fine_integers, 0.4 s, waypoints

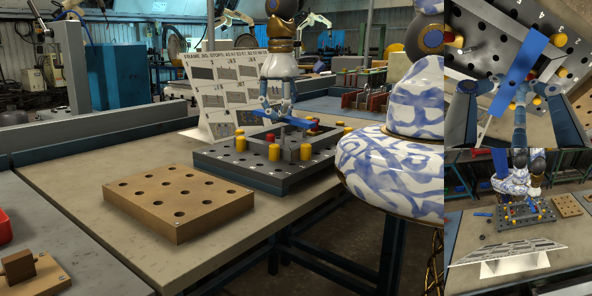R 305 -209 121, 0 0 -100, 73 68 0, 18, tips 0 -32 146, 8 8 142, -3 8 144. Base. Camera 432 638 298, 2 -96 -29, -100 -1 -2
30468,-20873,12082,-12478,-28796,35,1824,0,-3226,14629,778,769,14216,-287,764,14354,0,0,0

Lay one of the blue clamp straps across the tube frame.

30477,-20847,11828,-12475,-28801,37,386,0,-818,13667,-689,-510,13019,1327,-1122,12752,0,-2,3
